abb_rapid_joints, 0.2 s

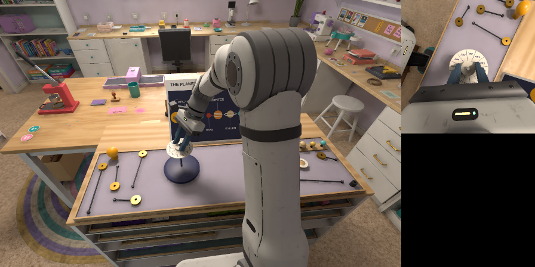R joints -7 22 106 31 67 53, 504 162 154, -24 44 -87, 88 47 0, 34. Torso joints 520. Base. Camera 7 141 658, 73 -8 -67, -11 -99 0
MoveAbsJ [-7.4,22.2,106.0,30.5,66.6,53.1], vmax, fine, tool0;
g_MoveTo 33.8;
Set_torso [520.5];
Set_base [0.0,0.0,0.0];

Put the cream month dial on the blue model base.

MoveAbsJ [-7.4,22.9,106.4,30.8,65.8,52.5], vmax, fine, tool0;
g_MoveTo 0.3;
